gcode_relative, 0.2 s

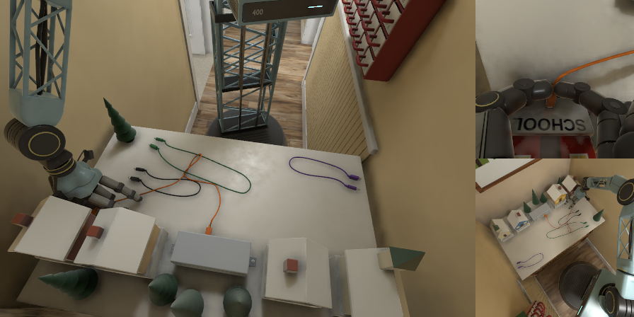R 586 -659 16, 21 2 -98, 28 96 7, 0, tips 0 -15 158, 30 114 165, 0 9 161, -30 117 163. Base. Camera 923 -321 676, -52 15 -84, 24 97 2

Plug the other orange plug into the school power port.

M100 (ring) 0.0 -2.9 2.1
